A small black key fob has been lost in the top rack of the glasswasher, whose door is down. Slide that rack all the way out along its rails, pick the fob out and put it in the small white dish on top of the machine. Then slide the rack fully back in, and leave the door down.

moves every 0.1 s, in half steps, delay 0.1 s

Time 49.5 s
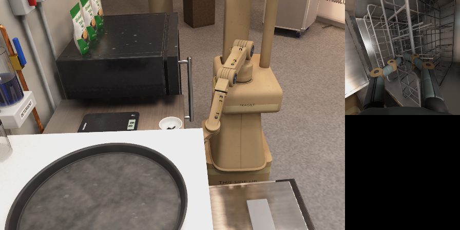C535 R489729483432568472427433514004t500491622i510508623m490510623e546654534

R474500498m500499500
R484500499m500499500
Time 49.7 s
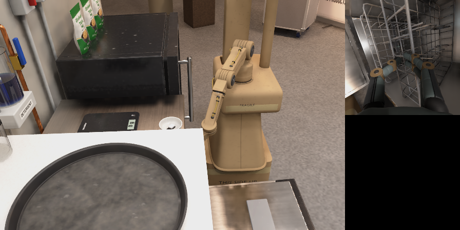C535 R486729483431567472428432514003t500491622i510508623m490507622e545658535

hold
hold
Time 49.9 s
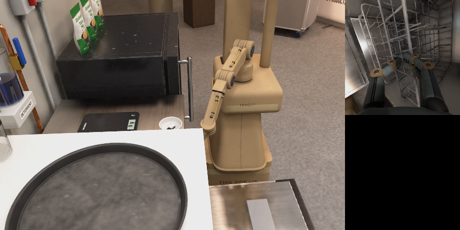C535 R486729483431567472428432515001t500491622i510508623m490505621e545658536

Rm500506503
R498506498t500497500i500505501m500510503
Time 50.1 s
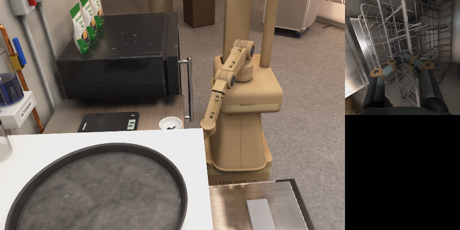C535 R486729483431567472428432515001t500491622i510507623m490504621e545658536

R516504499t500491500i500512501m500517503
R538502499t500486500i500517500m500525502
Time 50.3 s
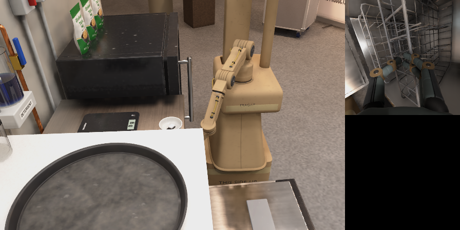C535 R486729483431567472428432515005t500489622i510510623m490507622e545658535

R564494500t500483500i500518500m500523500
R580486501t500482500i500517500m500517499
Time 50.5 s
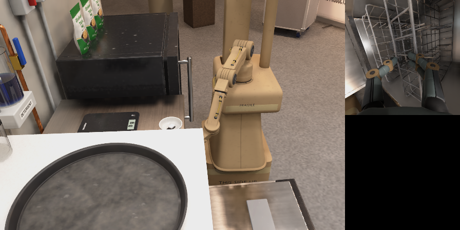C535 R491729483431567472428432515026t500480622i510520623m490522624e546655534

R584474502t500482500i500517500m500514499
R583462506t500482500i500518500m500515500
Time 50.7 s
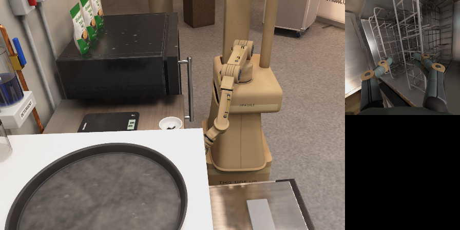C535 R503726483431567472428432514052t500467622i510532624m490534623e553646531

R577458509t500486500i500514500m500512500
R567458508
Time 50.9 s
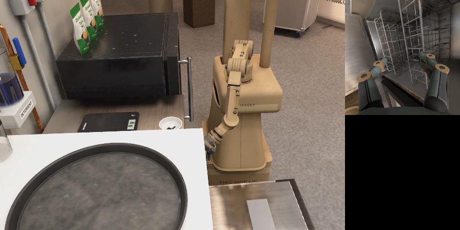C535 R512721484431567471428432514071t500457623i510542624m490543624e558639530

R553466506
R536476504
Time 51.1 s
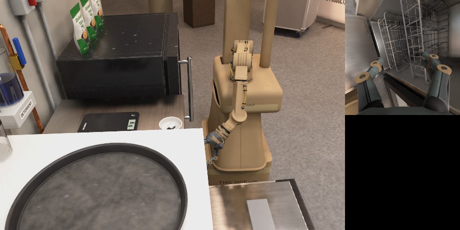C535 R517718485431567471428432514077t500454623i510545624m490545624e560637530

R518488503
R506496502
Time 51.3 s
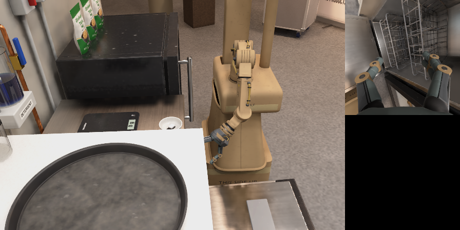C535 R520716485431567472428432514078t500453623i510545624m490546623e563633530

R500500500
hold
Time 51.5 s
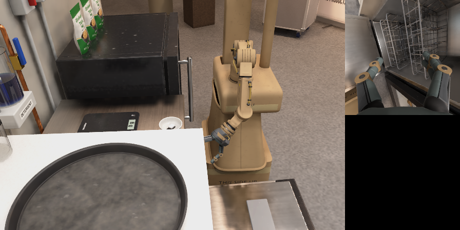C535 R520715485431567472428432514078t500453622i510546624m490546623e564633530

hold
hold
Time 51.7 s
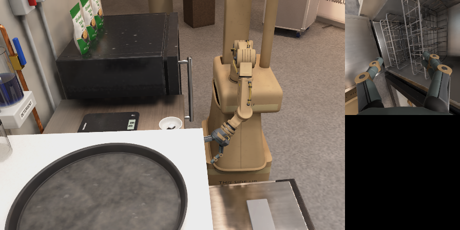C535 R520716485431567472428432514078t500453622i510546624m490546623e564633530

hold
hold
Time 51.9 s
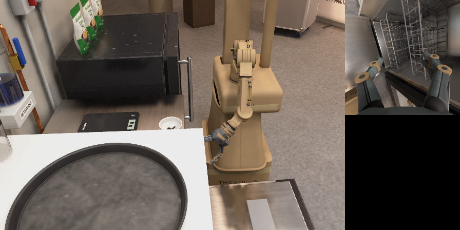C535 R520716485431567472428432514078t500453622i510546624m490546623e564633530

hold
hold
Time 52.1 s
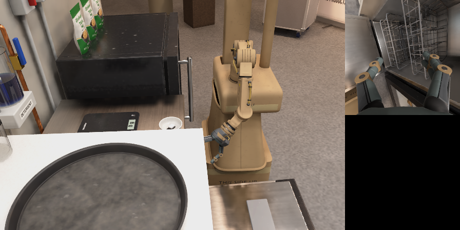C535 R520716485431567472428432514078t500453622i510546624m490546623e564633530

hold
hold
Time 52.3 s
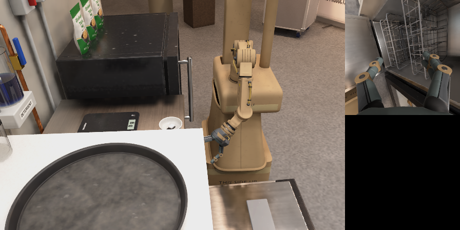C535 R520716485431567472428432514078t500453622i510546624m490546623e564633530

hold
hold
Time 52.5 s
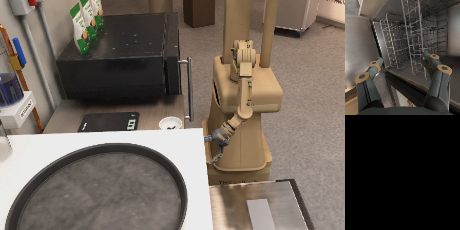C535 R520716485431567472428432514078t500453622i510546624m490546623e564633530

hold
hold
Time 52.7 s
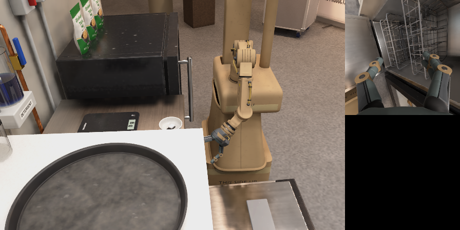C535 R520716485431567472428432514078t500453622i510546624m490546623e564633530

done
